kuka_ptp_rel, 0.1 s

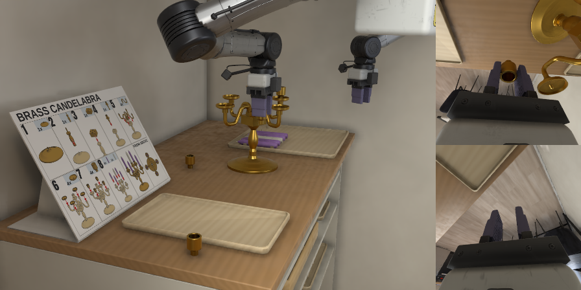R joints 68 66 -109 131 56 -68 78, 315 -290 1049, 0 0 -100, -8 -100 0, 28. L joints 54 51 -88 132 56 -85 102, 323 192 1069, 0 0 -100, 36 -93 0, 28. Torso joints 578. Base. Camera -547 1145 1321, 71 -65 -26, -67 -74 1

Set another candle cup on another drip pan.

R: PTP_REL {A1 -0.09, A2 -0.05, A3 -0.04, A4 -0.16, A5 -0.09, A6 0.11, A7 -0.03}
L: PTP_REL {A1 0.34, A2 -2.29, A3 1.56, A4 -0.21, A5 1.25, A6 -2.35, A7 10.38}
L: GRIP(1.4)
SET_torso({t1 1.1})
